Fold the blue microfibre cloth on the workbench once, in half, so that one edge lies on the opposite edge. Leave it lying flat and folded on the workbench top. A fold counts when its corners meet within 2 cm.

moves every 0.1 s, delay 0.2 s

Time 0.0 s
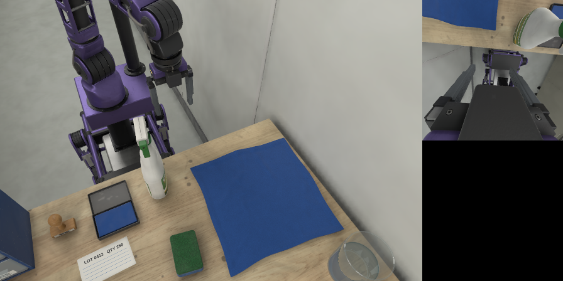C553 R475640385499600500410500456080e410564442

hold
R505500496499501500500
R512500490498501500500
R521502480496502499500
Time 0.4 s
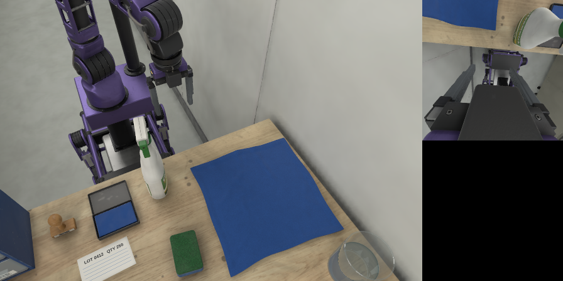C553 R475640385499600500410499456080e410564442

R528503470494504499500
R532504463493505498500
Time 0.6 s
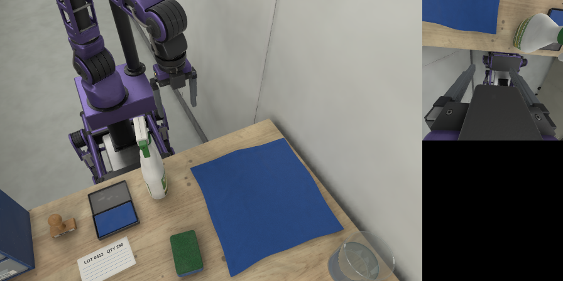C553 R479640382500600498410499457080e411565441

R533504459491506498500
R531505456490507498500
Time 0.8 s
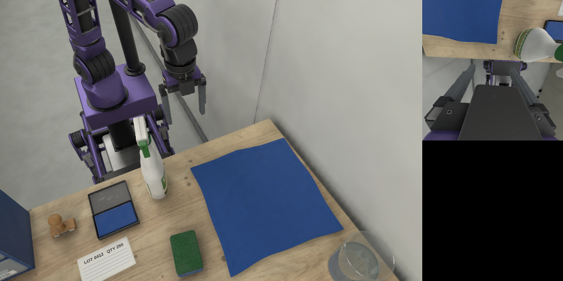C553 R485641375500600493408498460080e416566436

R530507454489507498500
R527509452488507497500
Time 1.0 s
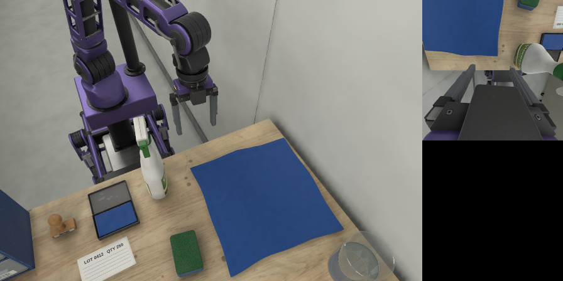C553 R492642367501599487406496465080e423568431

R524509451487508497460
R521510449487508497500
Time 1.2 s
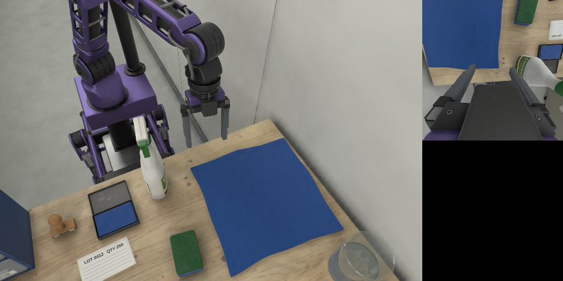C553 R499644357502598479405495470080e429571427

R519512449486508497500
R516513448486508497500
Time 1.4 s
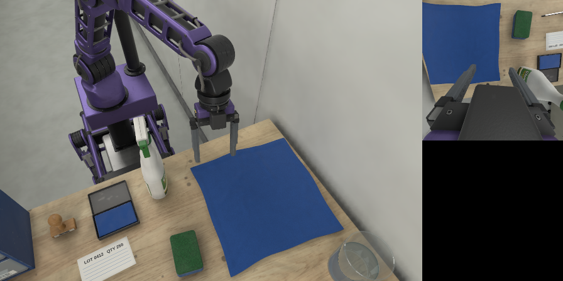C553 R504646346502595470403495476070e434575423

R514513449487508497500
R512515448487508498500
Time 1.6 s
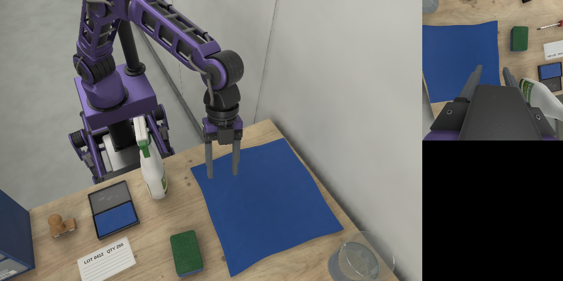C553 R508648335502592461402495483041e440579419

R511516449487508498500
R509519450488507497500
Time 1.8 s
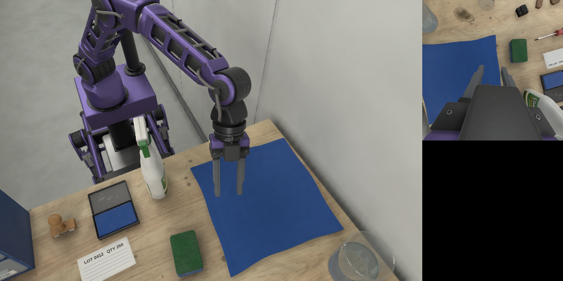C553 R511651324501588453401496489040e445583415

R507522451489506497500
R504527454490506498500
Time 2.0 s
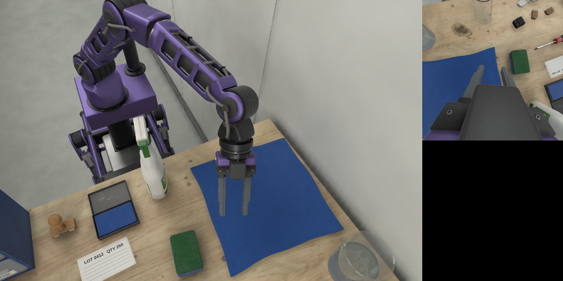C553 R514655314499584445400496495040e451590411

R503533460491506499500
R501535471493504499500
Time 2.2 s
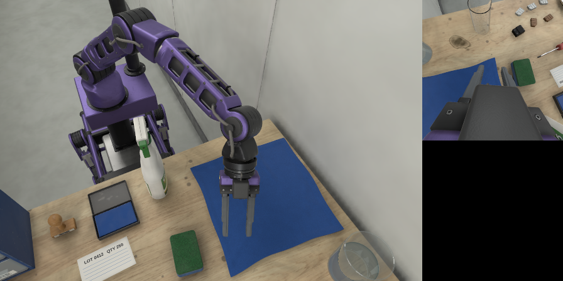C553 R515660303498580440400498500040e455596407

R500535482496502499500
R499528491
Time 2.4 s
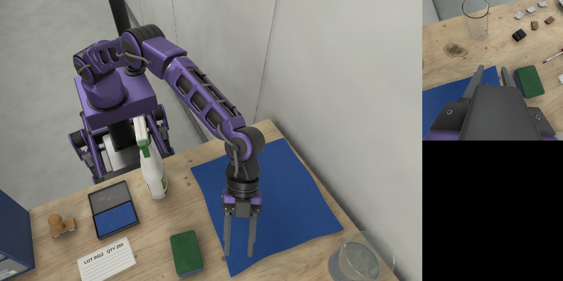C553 R516668296496576435400499505040e460604402

R499521497
R500512500
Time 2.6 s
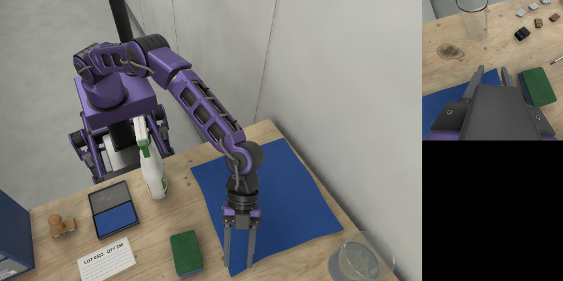C553 R516675293496575434400500506040e462609400

R500505500
hold
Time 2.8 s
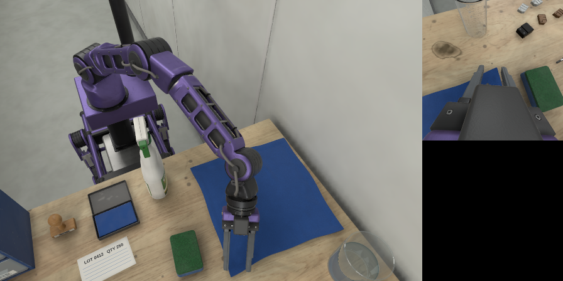C553 R516679292496575434400500506040e463611400

hold
hold
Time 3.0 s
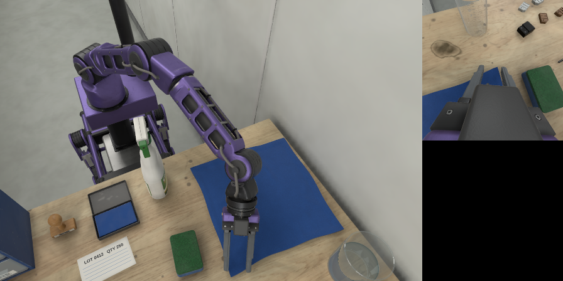C553 R516679292496575434400500505040e463611400

R500501501
R499503501
R498505501
R498506501
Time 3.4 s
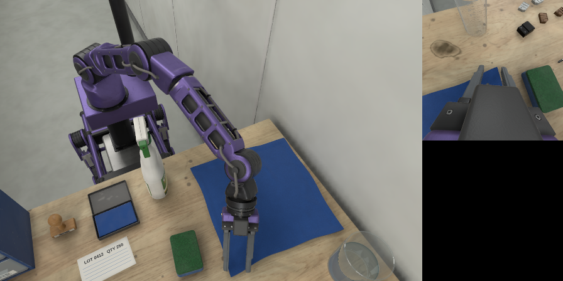C553 R516679292496575434400500505040e463611400

R499505501
R499505500
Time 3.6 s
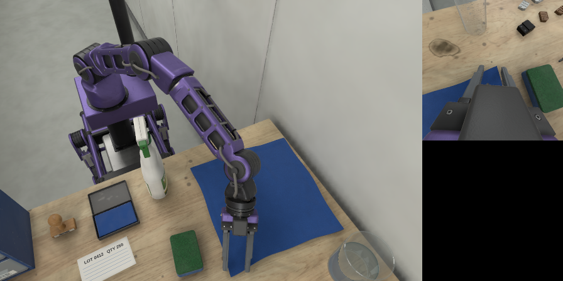C553 R515681292496575434400500506040e463611400

R499506500
R499506500
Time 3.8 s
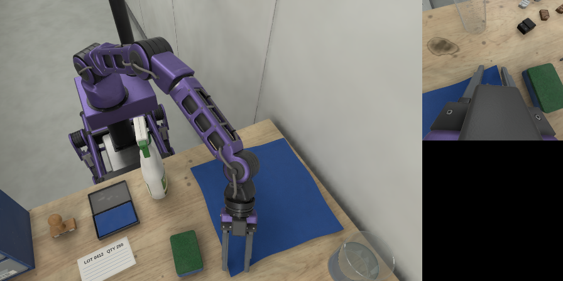C553 R515682293496575434400500505040e463611400

R500506500
R500507500500500500500
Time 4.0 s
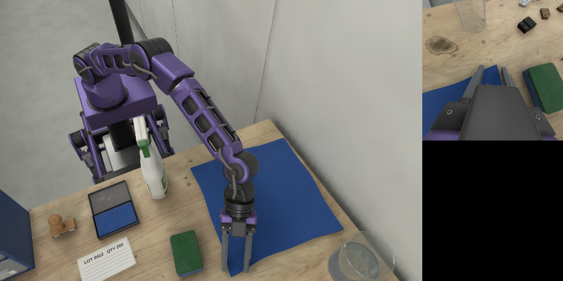C553 R515683293496575434400500505040e463611400

R500500500
hold
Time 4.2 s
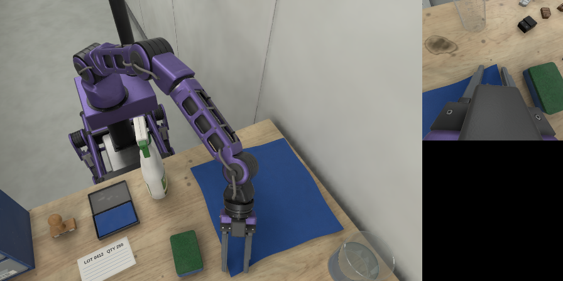C553 R515683293496574433400500505040e464612400

hold
hold
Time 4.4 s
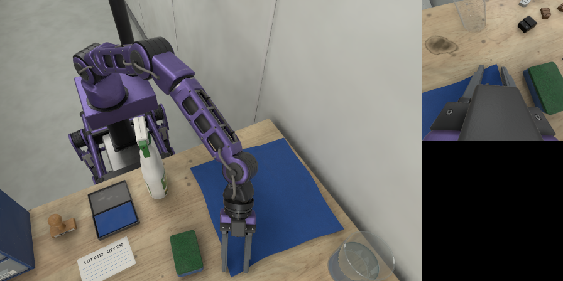C553 R515683293497574433400500505040e464611401

hold
hold
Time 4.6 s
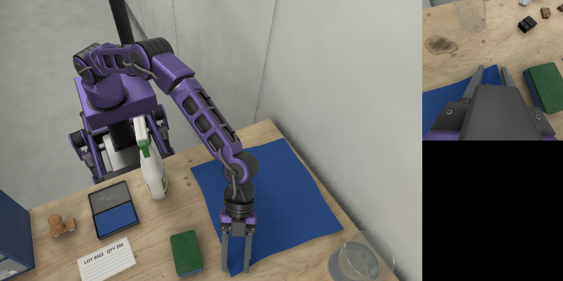C553 R515683293496574433400500505040e463611400

R499502500500500500482
R499502500500500500490
R499503500500500500490
R500503500500500500490
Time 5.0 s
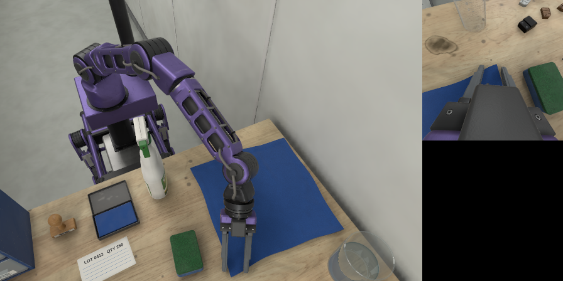C553 R515683293497574433400500505033e463611400

R500503500500500501490
R499503500501500501493
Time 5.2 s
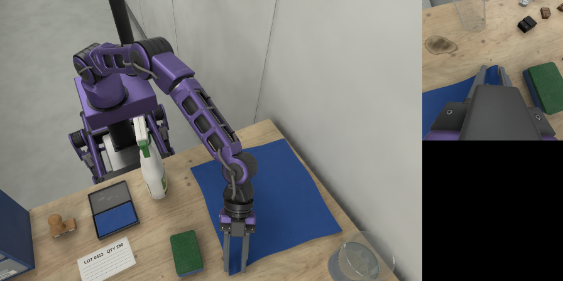C553 R515683293497574433400501505023e463611401

R499503500501500501493
hold
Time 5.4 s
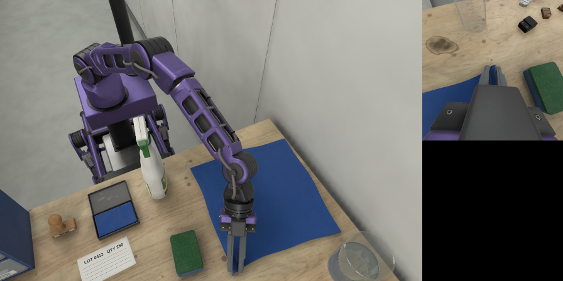C553 R515683293497574433400501505014e464611401

hold
hold
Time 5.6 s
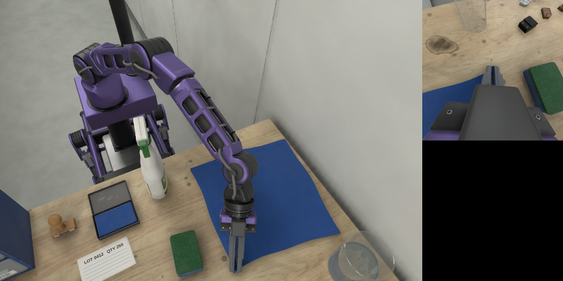C553 R515683293497574433400500505006e464611400

R499499500
R498494500500500500490
R499488499
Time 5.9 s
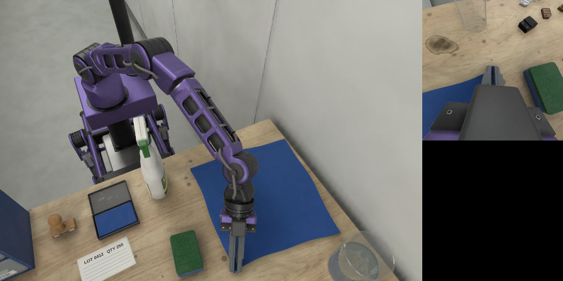C553 R515683293497574433400500505006e464611401

R500485499
R500491500
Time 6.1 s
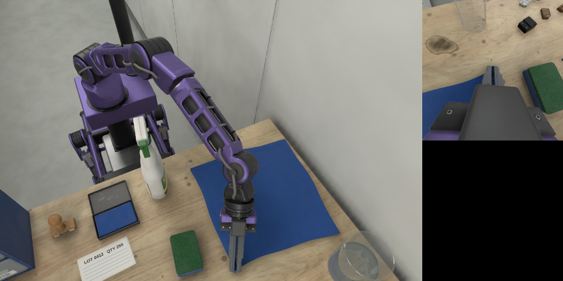C553 R515682293497574433400500505004e463611401

R500497500
R500500500
